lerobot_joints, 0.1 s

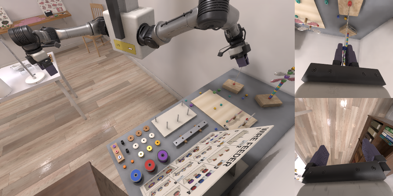R joints 95 21 -72 84 -88 110 -116, 559 -81 1087, 0 0 -100, 0 100 0, 94. L joints 152 55 58 117 110 73 58, -123 712 982, 21 60 -77, -95 32 0, 12. Torso joints 329. Base. Camera 693 727 1450, -50 -48 -72, -61 79 -10
{"right_j1.pos": 94.6, "right_j2.pos": 21.1, "right_j3.pos": -71.6, "right_j4.pos": 84.1, "right_j5.pos": -87.6, "right_j6.pos": 110.4, "right_j7.pos": -115.9, "right_grip.pos": 100, "left_j1.pos": 152.5, "left_j2.pos": 54.8, "left_j3.pos": 57.6, "left_j4.pos": 116.7, "left_j5.pos": 109.7, "left_j6.pos": 72.8, "left_j7.pos": 57.8, "left_grip.pos": 13, "t1.pos": 328.8, "forward.pos": 0.0, "left.pos": 0.0, "turn_left.pos": 0.0}

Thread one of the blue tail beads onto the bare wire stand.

{"right_j1.pos": 94.5, "right_j2.pos": 21.2, "right_j3.pos": -71.6, "right_j4.pos": 84.2, "right_j5.pos": -87.6, "right_j6.pos": 110.3, "right_j7.pos": -115.9, "right_grip.pos": 100, "left_j1.pos": 149.6, "left_j2.pos": 60.0, "left_j3.pos": 61.9, "left_j4.pos": 118.1, "left_j5.pos": 119.2, "left_j6.pos": 77.4, "left_j7.pos": 51.8, "left_grip.pos": 9, "t1.pos": 330.0, "forward.pos": -0.1, "left.pos": 0.0, "turn_left.pos": 0.0}
